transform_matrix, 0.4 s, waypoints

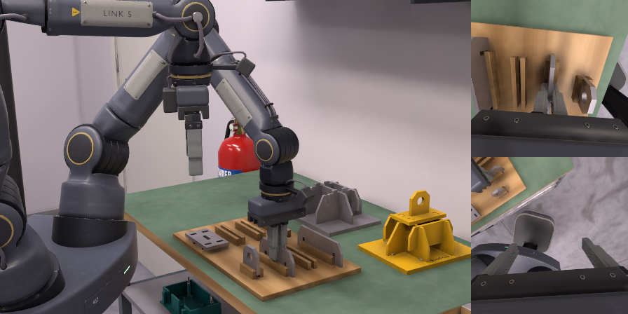R 383 -101 307, 0 0 -100, 34 -94 0, 110. L 470 151 45, 0 0 -100, -71 -71 0, 6. Base. Camera 704 -1080 575, -24 94 -25, 97 24 -2
right matrix: 0.940 0.340 -0.001 0.383 0.340 -0.940 0.000 -0.101 -0.001 0.000 -1.000 0.307; gripper: 0.110
left matrix: 0.707 -0.707 0.001 0.470 -0.707 -0.707 0.004 0.151 -0.003 -0.004 -1.000 0.045; gripper: 0.006
base: 0.000 0.000 0.000

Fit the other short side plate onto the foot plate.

right matrix: 0.940 0.340 -0.001 0.383 0.340 -0.940 -0.001 -0.101 -0.001 0.000 -1.000 0.307
left matrix: 0.707 -0.707 0.001 0.472 -0.707 -0.707 0.004 0.162 -0.002 -0.004 -1.000 0.142; gripper: 0.000
